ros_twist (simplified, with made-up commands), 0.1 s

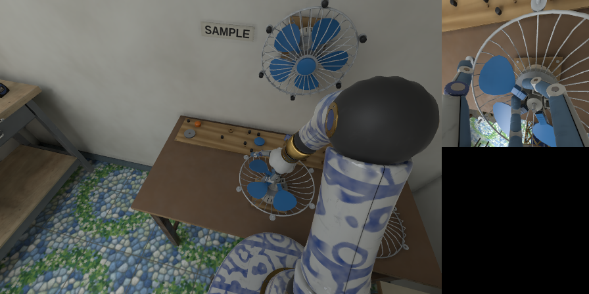R 448 84 898, 14 26 -95, -54 -79 -30, 71, tips 0 -86 146, 20 11 146, -19 12 147. Base. Camera 14 168 1548, 61 14 -78, 23 -97 0

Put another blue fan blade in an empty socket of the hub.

twist: {linear: {x: -0.003, y: -0.005, z: 0.070}, angular: {x: 0.00, y: 0.00, z: 0.00}}
gripper: {position: 0.070}
thumb: {thumb_x: 0.000, thumb_y: 0.000, thumb_z: 0.000}
index: {index_x: 0.000, index_y: 0.000, index_z: 0.000}
middle: {middle_x: -0.009, middle_y: -0.013, middle_z: -0.004}
cmd_vel: {linear: {x: 0.000, y: 0.000}, angular: {z: 0.00}}
